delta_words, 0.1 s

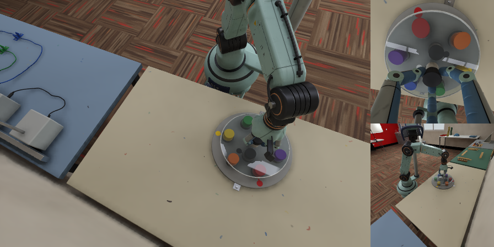R 211 607 215, 0 100 1, -76 0 65, 30, tips 0 -23 146, 19 12 146, -20 11 146. Base. Camera 703, -5 91 42, 100 6 0

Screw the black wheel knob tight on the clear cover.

R right 0 cw 23 close 15t500508497i490494496m510492495 B500500500
